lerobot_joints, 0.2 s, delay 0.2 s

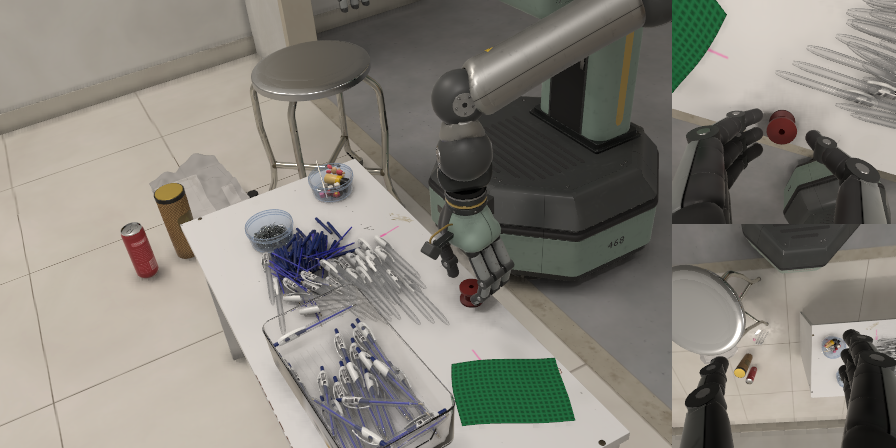R joints 144 24 -117 112 -70 44 85, 442 -105 722, 0 0 -100, 0 100 0, 126, tips 0 -75 145, 23 74 147, 0 74 147, -23 74 147. L joints 106 59 -126 81 -70 12 -144, 535 487 445, -1 1 -100, 26 -97 -1, 49, tips 0 35 145, 23 -32 146, 0 -32 146, -23 -32 146. Torso joints 287. Camera 977 1179 1209, -26 -75 -61, -90 42 -14
{"right_j1.pos": 143.6, "right_j2.pos": 24.3, "right_j3.pos": -116.6, "right_j4.pos": 112.5, "right_j5.pos": -69.7, "right_j6.pos": 43.6, "right_j7.pos": 84.5, "right_grip.pos": 100, "right_thumb_x.pos": 0.0, "right_thumb_y.pos": -75.3, "right_thumb_z.pos": 145.1, "right_index_x.pos": 23.0, "right_index_y.pos": 73.6, "right_index_z.pos": 146.7, "right_middle_x.pos": 0.0, "right_middle_y.pos": 73.6, "right_middle_z.pos": 146.7, "right_ring_x.pos": -23.0, "right_ring_y.pos": 73.6, "right_ring_z.pos": 146.7, "left_j1.pos": 106.1, "left_j2.pos": 58.5, "left_j3.pos": -125.6, "left_j4.pos": 80.6, "left_j5.pos": -70.5, "left_j6.pos": 11.5, "left_j7.pos": -143.7, "left_grip.pos": 39, "left_thumb_x.pos": 0.0, "left_thumb_y.pos": 34.6, "left_thumb_z.pos": 145.1, "left_index_x.pos": 23.0, "left_index_y.pos": -32.2, "left_index_z.pos": 146.5, "left_middle_x.pos": 0.0, "left_middle_y.pos": -32.1, "left_middle_z.pos": 146.3, "left_ring_x.pos": -23.0, "left_ring_y.pos": -32.0, "left_ring_z.pos": 146.3, "t1.pos": 287.4}

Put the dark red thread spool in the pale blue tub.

{"right_j1.pos": 143.6, "right_j2.pos": 24.3, "right_j3.pos": -116.6, "right_j4.pos": 112.5, "right_j5.pos": -69.7, "right_j6.pos": 43.6, "right_j7.pos": 84.5, "right_grip.pos": 100, "right_thumb_x.pos": 0.0, "right_thumb_y.pos": -75.3, "right_thumb_z.pos": 145.1, "right_index_x.pos": 23.0, "right_index_y.pos": 73.6, "right_index_z.pos": 146.8, "right_middle_x.pos": 0.0, "right_middle_y.pos": 73.6, "right_middle_z.pos": 146.8, "right_ring_x.pos": -23.0, "right_ring_y.pos": 73.6, "right_ring_z.pos": 146.8, "left_j1.pos": 103.2, "left_j2.pos": 58.2, "left_j3.pos": -125.7, "left_j4.pos": 79.9, "left_j5.pos": -67.8, "left_j6.pos": 10.8, "left_j7.pos": -143.4, "left_grip.pos": 28, "left_thumb_x.pos": 0.0, "left_thumb_y.pos": 27.2, "left_thumb_z.pos": 145.2, "left_index_x.pos": 23.0, "left_index_y.pos": -24.7, "left_index_z.pos": 146.5, "left_middle_x.pos": 0.0, "left_middle_y.pos": -24.6, "left_middle_z.pos": 146.4, "left_ring_x.pos": -23.0, "left_ring_y.pos": -25.5, "left_ring_z.pos": 146.3, "t1.pos": 287.5}
